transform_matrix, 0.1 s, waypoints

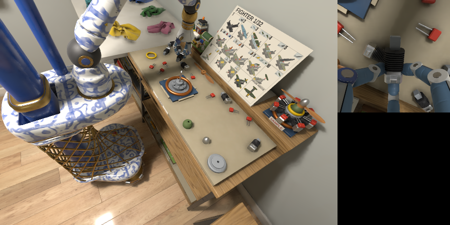R 546 53 935, 1 0 -100, -4 100 0, 21, tips 0 -20 146, 16 11 146, -14 8 144. Base. Camera 52 -597 1451, 35 49 -80, 88 -47 10
matrix: -0.999 -0.041 0.009 0.546 -0.041 0.999 0.003 0.053 -0.009 0.003 -1.000 0.935; gripper: 0.021; thumb: 0.000 -0.020 0.146; index: 0.016 0.011 0.146; middle: -0.014 0.008 0.144
base: 0.000 0.000 0.000

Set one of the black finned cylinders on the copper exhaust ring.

matrix: -0.999 0.050 0.004 0.509 0.050 0.999 -0.006 -0.052 -0.004 -0.006 -1.000 0.948; gripper: 0.006; thumb: 0.000 -0.003 0.138; index: -0.002 -0.004 0.134; middle: 0.002 -0.001 0.135
base: 0.000 0.000 0.001
